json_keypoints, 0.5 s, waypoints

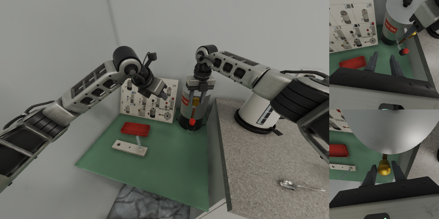R 576 -107 270, 0 0 -100, 16 -99 0, 42. L 518 57 328, 51 -35 -79, -56 -83 0, 34. Base. Head 5 40. Camera 125 7 582, 76 7 -64, 9 -100 0
{"right": {"points": [576.5, -107.6, 389.6, 571.2, -76.7, 269.6, 581.1, -138.0, 269.5]}, "left": {"points": [457.0, 98.7, 423.0, 502.9, 35.0, 328.3, 533.3, 79.4, 328.5]}, "base": [0.0, 0.0, 0.000], "head": [0.087, 0.696]}

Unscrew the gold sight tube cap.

{"right": {"points": [575.9, -107.9, 389.4, 600.9, -89.1, 269.5, 550.9, -125.8, 269.3]}, "base": [-0.2, 0.1, 0.000], "head": [0.087, 0.694]}
